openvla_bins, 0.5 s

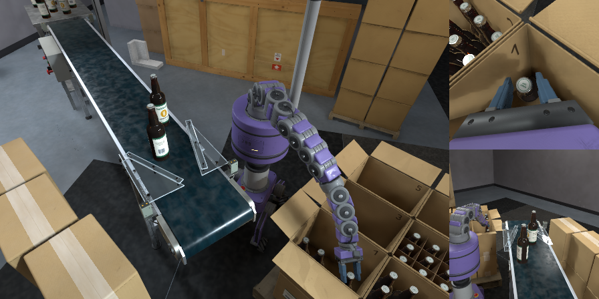R 511 521 1131, 10 99 3, -99 10 -11, 48. Base. Camera 1875, 0 -73 -69

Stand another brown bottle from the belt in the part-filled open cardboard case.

125 71 76 129 129 129 131 128 128 128
